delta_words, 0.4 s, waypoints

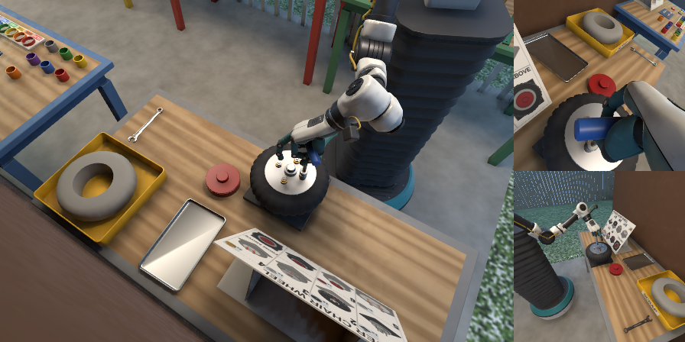R 109 678 426, -3 96 -27, -97 5 26, 7, tips 18 48 115, 20 34 80, 4 106 126, -9 36 60, -23 37 56. Base. Camera 887, -1 86 51, 100 1 0

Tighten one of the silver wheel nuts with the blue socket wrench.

R left 2 up 1 away 3 cw 12 close 7t505521487i499498498m500500500r499503497l503503496 B500500500
